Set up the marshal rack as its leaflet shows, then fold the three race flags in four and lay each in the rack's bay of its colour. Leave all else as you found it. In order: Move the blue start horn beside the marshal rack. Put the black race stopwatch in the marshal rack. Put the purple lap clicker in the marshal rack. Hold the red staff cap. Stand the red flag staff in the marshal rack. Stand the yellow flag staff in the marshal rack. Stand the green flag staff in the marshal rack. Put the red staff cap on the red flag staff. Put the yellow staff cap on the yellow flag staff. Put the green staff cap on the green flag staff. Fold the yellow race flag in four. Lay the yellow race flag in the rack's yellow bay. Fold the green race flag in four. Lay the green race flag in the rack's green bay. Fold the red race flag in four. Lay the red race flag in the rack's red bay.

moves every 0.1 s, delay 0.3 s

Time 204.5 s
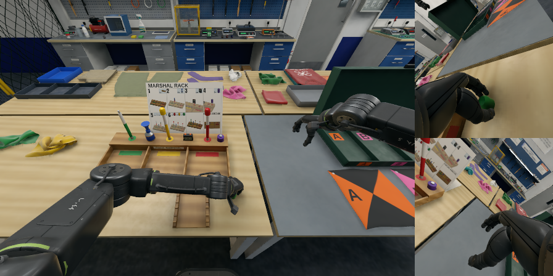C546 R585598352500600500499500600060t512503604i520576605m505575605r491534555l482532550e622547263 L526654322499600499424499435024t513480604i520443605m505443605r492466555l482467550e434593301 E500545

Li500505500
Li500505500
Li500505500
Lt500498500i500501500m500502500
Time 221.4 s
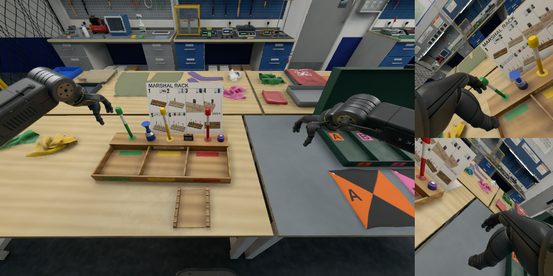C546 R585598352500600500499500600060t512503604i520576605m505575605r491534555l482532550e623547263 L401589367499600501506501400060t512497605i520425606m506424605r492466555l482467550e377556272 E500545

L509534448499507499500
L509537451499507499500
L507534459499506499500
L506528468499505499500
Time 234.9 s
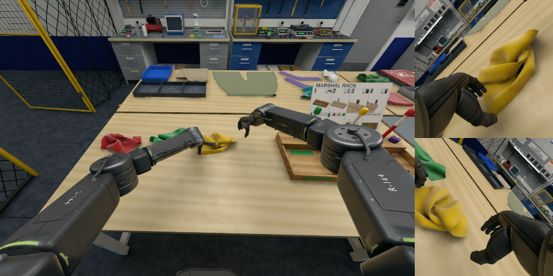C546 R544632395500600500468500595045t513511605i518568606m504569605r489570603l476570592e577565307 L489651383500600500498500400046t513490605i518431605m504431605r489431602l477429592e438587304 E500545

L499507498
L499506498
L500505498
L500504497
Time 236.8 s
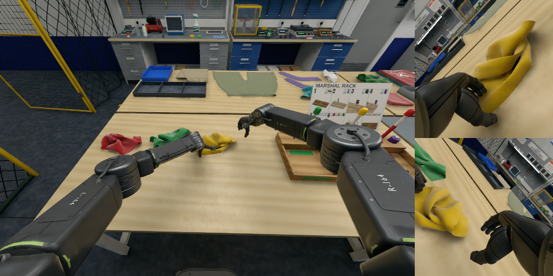C546 R544632395500600500468500595045t513511605i518568606m504569605r489570603l476570592e577565307 L489655383500600500498500400043t513489605i518433605m503432605r489435602l477433592e440588304 E500545

L500502498t499510503i500498501m500499501r500501500l500501500
Lt498512504i500496501m500498501r500502500l500502500
Lt499512504i500495502m500498502
Lt500503501m500498501r500504500l500504500
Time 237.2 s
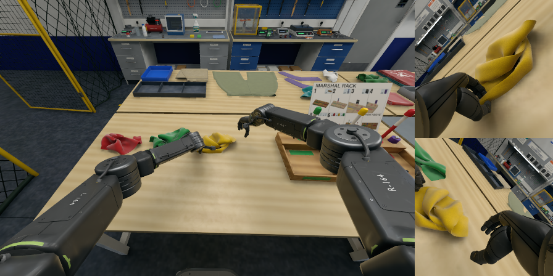C546 R544632395500600500468500595045t513511605i518568606m504569605r489570603l476570592e577565307 L489655383500600500498500400012t514467601i517445604m503440604r489439602l477438592e440588304 E500545

L499503499t500496499i500501500m500500501r500504500l500504500
Lt501489498i500505499m500502500r500504500l500504500
Lt501488497i500505499
L499502498t502483494i500509498m500504499
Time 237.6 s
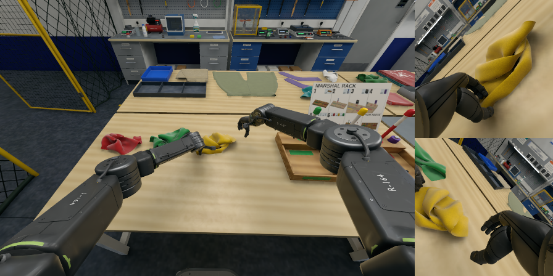C546 R544632396500600500468500595045t513511605i518568606m504569605r489570603l476570592e577565308 L490655383500600500498500400024t513477604i517442605m503439605r489442602l477441592e440588304 E500545

Lt502481492i500511497m500507499r500502500l500502500
Lt502481490i500513496m500508499r500502500
Lt502484492i500512496m500506499r500503500l500503500
L500502498t502483491i499513496m500505499r500503500l500503500
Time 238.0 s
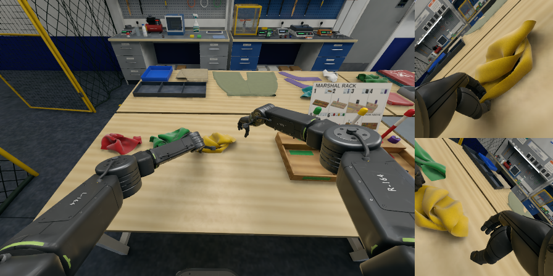C546 R544632395500600500468500595045t513511605i518568606m504569605r489570603l476570592e577565307 L489655383500600500498500400001t514460599i517449603m504444603r489444602l477443592e440588304 E500545

Lt502483490i499514495m500505499r500504500l500503500
Ll500503500
Lt502485492i500514495r500503500l500503500
Lt502483490i500516494m501506498
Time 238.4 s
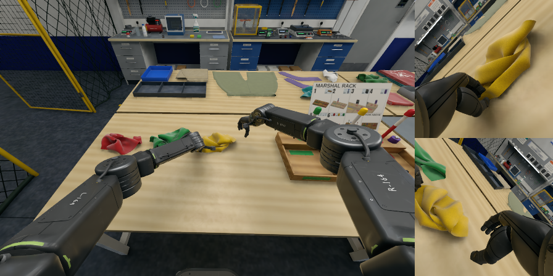C546 R544632395500600500468500595045t513511605i518568606m504569605r489570603l476570592e577565307 L490655383500600500498500400000t514459599i517449604m503447604r489448602l476447592e441588304 E500545

Lt502482490
Lt502482489i499517494r500501500
Lt502481489m500506498l501501500
Li499518493m500507497r500501500
L498502498r500501500l500502500
Lt503481488r500501500
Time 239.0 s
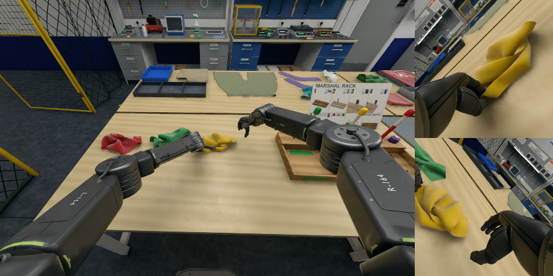C546 R544632396500600500468500595045t513511605i518568606m504569605r489570603l476570592e577565308 L490655383500600501498501400000t514458600i516448605m504449604r489451602l476450592e441588304 E500545

Li500519492r500501500
L499503498
hold
Li504519493
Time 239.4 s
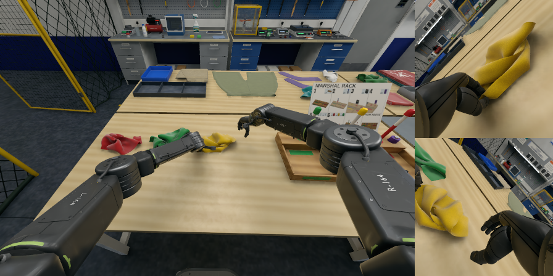C546 R544632395500600500468500595045t513511605i518568606m504569605r489570603l476570592e577565307 L490655383500600500498501400000t514458600i516448605m504450604r489452602l476451592e440588304 E500545

hold
hold
Lt502480488m500506498
L500503498r500501500
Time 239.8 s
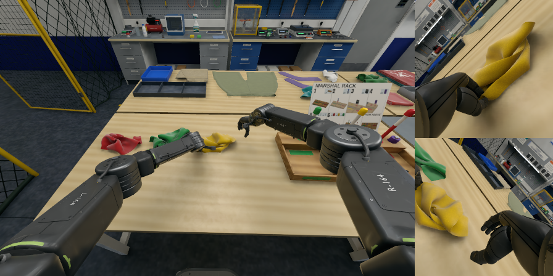C546 R544632396500600500468500595045t513511605i518568606m504569605r489570603l476570592e577565307 L489655383500600501498501400000t515458600i518449605m504450604r489453602l476452592e441588304 E500545

Lm500507497
Li496519492l500501500
Lt501480487m500508497r500501500
hold
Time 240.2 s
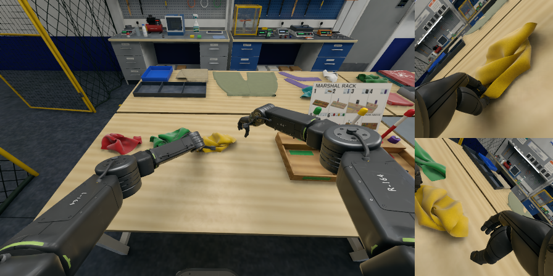C546 R544632396500600500468500595045t513511605i518568606m504569605r489570603l476570592e577565307 L489655383500600501498501400000t516457600i521449605m504450604r489453602l476452592e441588304 E500545

Li500521491m500507497
L498503498
hold
Lt501479487i495519492
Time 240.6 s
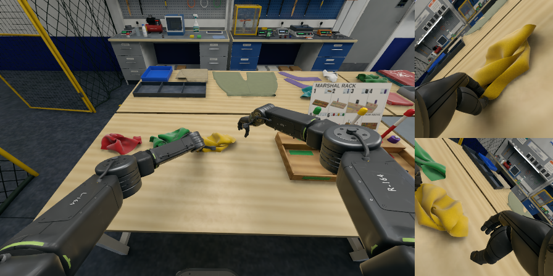C546 R544632396500600500468500595045t513511605i518568606m504569605r489570603l476570592e577565308 L489655383500600501498501400000t514457600i517448605m503451604r489454602l476453592e440588304 E500545

L500502498499500501500t502481488l501501500
R499499498500500501500 Li492514494
R495499498500502504500 Lt502480488r500501500
R488498497498506512500
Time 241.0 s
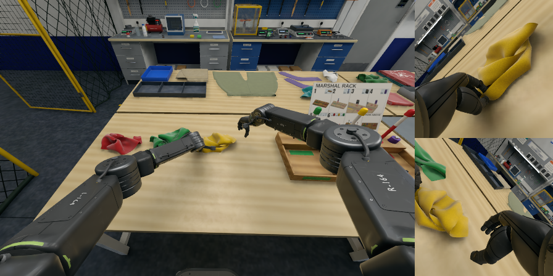C546 R544632395500600500468500595045t513511605i518568606m504569605r489570603l476570592e577565307 L489655383500600500498500400000t515456600i525454604m503451604r489454602l476453592e441588304 E500545

R477497496496512523500e500506499 Lt506481488i497517492
R467493495493520535500e503508497 Li499518492m501509496
R458486495490528548500e506512496
R455476497485535560500e509516493 Li494515493
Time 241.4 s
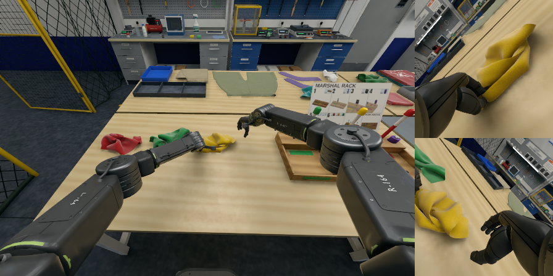C546 R542632395494600499471499596045t513511605i518568606m504569605r489570603l476570592e577566307 L490655383500600500498500400000t510455599i518451605m503449605r489455602l477453592e441588305 E500545

R459465502480542571500e511520491 Li497517492
R468453508474547582500e512523489
R485444515467552591500e514524486
R507440520460555600500
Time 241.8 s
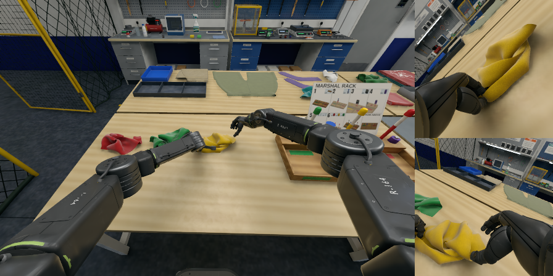C546 R528627394444583498501503600045t513510605i518568606m504569605r489570603l476570592e580569305 L490655383500600500498500400000t509455599i518452605m502449605r489455602l477454592e441588304 E500545

R534444524454557607500 Li497516493
R559456524449557614500
R579474520446557619500
R591496510444555623500 Lt508481488i500517492
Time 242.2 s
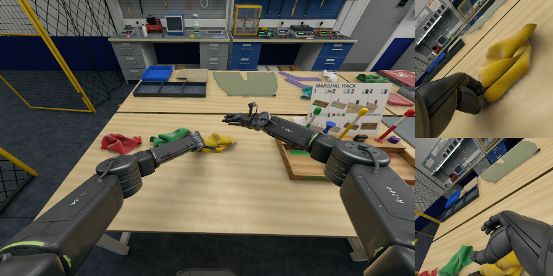C546 R522608400404504529526555579045t513510605i518568606m504569605r489570603l476570592e585576301 L490655383499600500498500400000t511455599i520453605m503449605r489455602l477454592e441588304 E500545

R592518497443554625500
R583535481444552625500
R567544467446551622500 Li496515493
R547545454447549616500 Ll500501500
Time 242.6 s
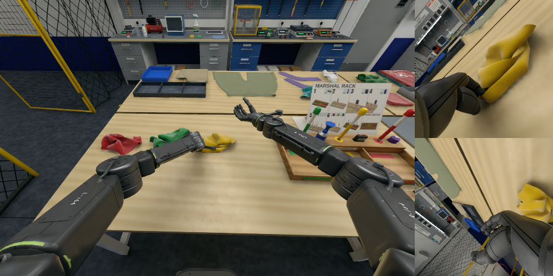C546 R553599408497462592445578530045t513510605i518568606m504569605r489570603l476570592e593584293 L490655383499600500498500400000t510455599i521454604m503449605r489455602l477454592e441588304 E500545

R526538446448546609500e521512470
R509525441450543600500e521507472
R496511441451538591500e520503474
R487498442454533580500
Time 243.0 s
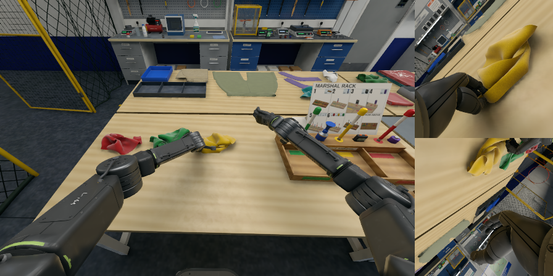C546 R572614398543542580412503547045t513510605i518568606m504569605r489570603l476570592e600589283 L489655383499600500498500400000t510455599i521455604m503449605r489455602l477454592e441588304 E500545

R483488446457528570500
R482481452460522559500
R484477458465517548500
R487478466471512538500
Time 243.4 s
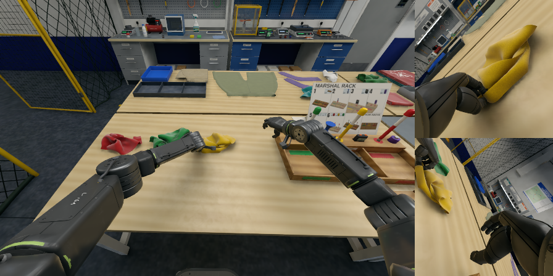C546 R570620378492595530459469586045t513510605i518568606m504569605r489570603l476570592e606590274 L489655383499600500498500400000t510455599i521455604m503449605r489455602l477454592e441588305 E500545

R490481474477508528500
R493486482485505518500
R496492490491503510500
R497496495496501504500
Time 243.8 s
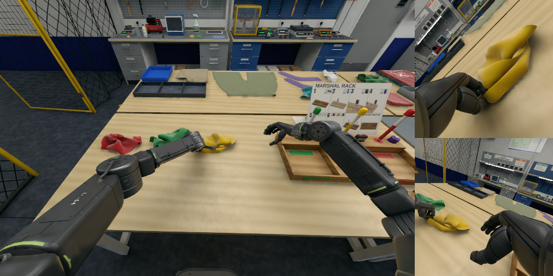C546 R563613365446584502489491599045t513510605i518568606m504569605r489570603l476570592e610589269 L489655383499600500498500400000t510455599i521455604m503449605r489455602l477454592e441588305 E500545

hold
hold
hold
hold
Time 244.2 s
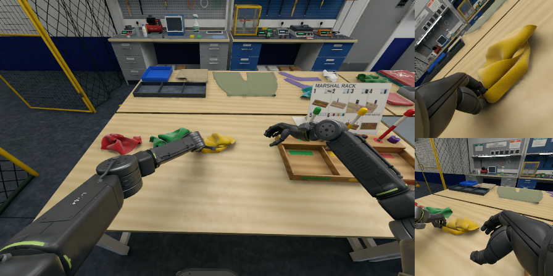C546 R562610361436577495493500600045t513510605i518568606m504569605r489570603l476570592e610589268 L489655383499600500498500400000t510455599i521455604m503449605r489455602l477454592e441588305 E500545

hold
R499500500
hold
hold
R499500500
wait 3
L498497498
L498490498
L499479499
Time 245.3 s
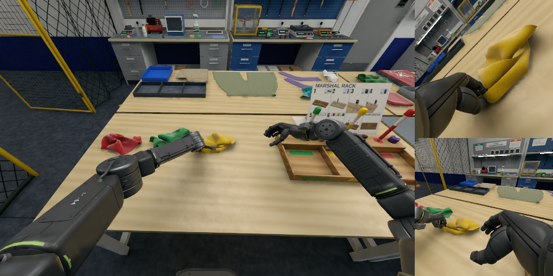C546 R562610361436577495493500600045t513510605i518568606m504569605r489570603l476570592e610589268 L489655383499600500498500400000t510455599i521455604m503449605r489455602l477454592e441588305 E500545

L501469499500500499500r500501500
L500462499500500497500
L499458498500500494500
L496454495500500490500
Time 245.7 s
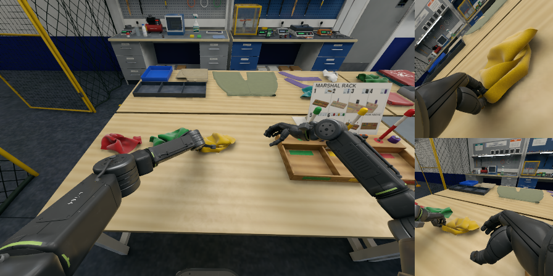C546 R562610361436577495493500600045t513510605i518568606m504569605r489570603l476570592e610589268 L490650383499600500498500400000t510455599i521455604m503448605r489455602l477454592e438586305 E500545

L493452491499500486500e464486499
L491450489499500484500e461485497
L491448490499500482500
L492447490499500482500
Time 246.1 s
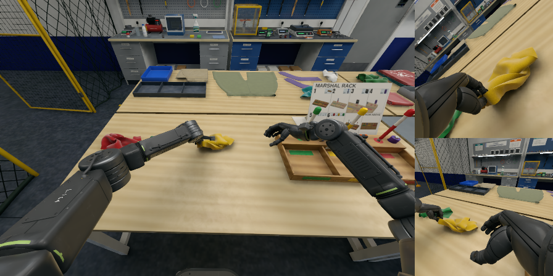C546 R562610361436577495493500600045t513510605i518568606m504569605r489570603l476570592e610589268 L489637382508600500498500400000t510455599i521456604m503448605r489456602l477454592e430582305 E500545

L492447490499500482500
L492448489499500482500
L492448488500499482500
L492448487500498482500
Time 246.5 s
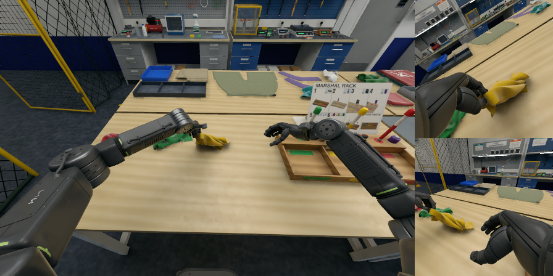C546 R562610361436577495493500600045t513510605i518568606m504569605r489570603l476570592e610589268 L487618379529596499499500400000t510455599i520456604m503448605r489456602l477454592e418578304 E500545

L492448486500498482500e475490490
L491449486500498482500e476490489
L491450485500498482500e477490489
L491451485500498482500
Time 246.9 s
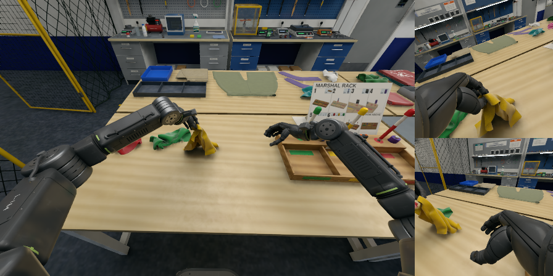C546 R562610361436577495493500600045t513510605i518568606m504569605r489570603l476570592e611589268 L486603375545589500500500400000t510455599i520456604m503448605r489456602l477454592e410575300 E500545

L492452484500498482500
R499499499 L491452483500498482500
L491452482501498482500
L491450481501498481500
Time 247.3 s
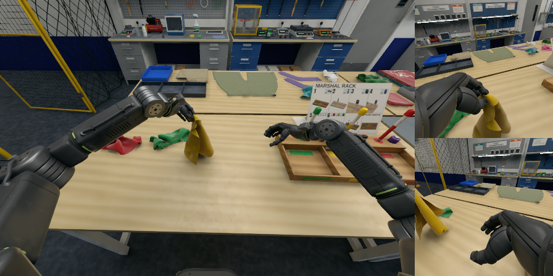C546 R562610361436577495493500600045t513510605i518568606m504569605r489570603l476570592e611589268 L484588371561579502503500400000t510455599i520456604m503448605r489456602l477454592e402573297 E500545

L492451481501498482500
L493458483500498485500
L496468487500499488500
L498480492
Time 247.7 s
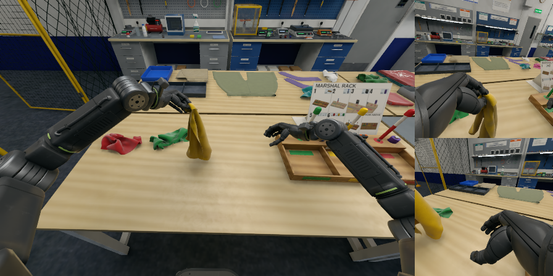C546 R562610361436577495493500600045t513510605i518568606m504569605r489570603l476570592e611589268 L481572366576565504506500400000t510455599i520456604m503448605r489456602l477454592e396571292 E500545

L499490496
hold
hold
hold
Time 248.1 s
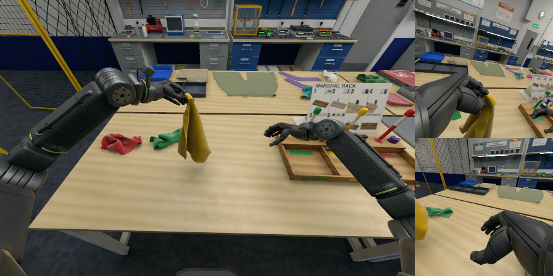C546 R562610361436577495493500600045t513510605i518568606m504569605r489570603l476570592e611589268 L481563363582557505507499400000t510455599i520457604m503448605r489456602l477454592e394571291 E500545

hold
hold
hold
hold
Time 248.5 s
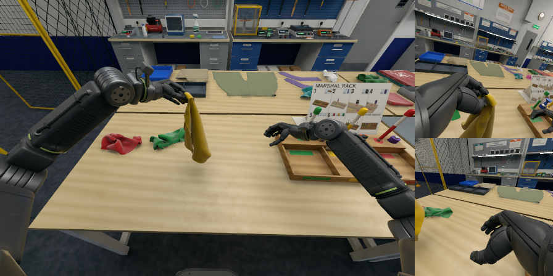C546 R562610361436577495493500600045t513510605i518568606m504569605r489570603l476570592e611589268 L481563363582557505506499400000t510455599i520457604m503448605r489456602l477454592e394571291 E500545

hold
hold
hold
hold
